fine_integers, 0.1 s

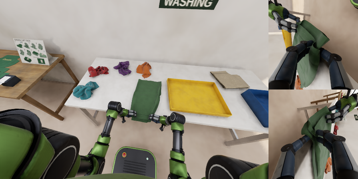R 417 -90 6, 23 85 -47, 13 45 88, 15, tips 0 -16 145, 12 16 147, -12 16 147. L 425 52 9, 17 -80 -57, -12 56 -82, 1, tips 0 9 146, 12 -7 147, -12 -11 147. Base. Head 8 52. Camera 106 10 790, 61 9 -79, 14 -99 0
41729,-8984,565,3490,25596,15335,1508,0,-1623,14532,1152,1578,14677,-1151,1612,14699,42475,5217,868,-2835,26838,-14022,69,0,877,14586,1151,-723,14734,-1152,-1080,14711,0,0,0,1396,9073

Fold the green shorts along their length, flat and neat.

41828,-8680,918,3486,25599,15333,2352,0,-2237,14535,1152,2092,14678,-1151,2014,14699,42452,5249,762,-2852,26869,-13990,0,0,-2398,12403,1152,1968,13199,-1151,1766,13227,-12,-6,-6,1399,9072
